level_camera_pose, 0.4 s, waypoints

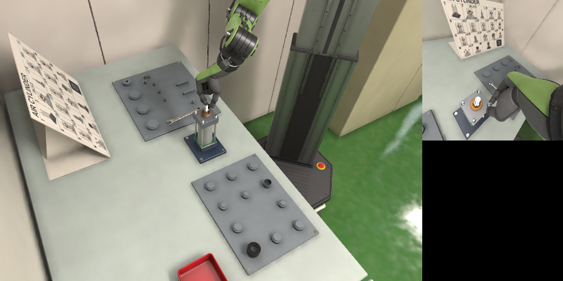R 17 720 747, 7 94 -32, -81 24 53, 0, tips 15 37 123, 16 59 125, 7 44 68, -10 41 60. Base. Camera 881, 2 77 64, 100 -3 0
R504680437507594468419524553000t500500500i500500500m500500500r500500500 B500500500

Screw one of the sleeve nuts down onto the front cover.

R504681436507594468419525553010t500493501i499505500m499500506r500499505
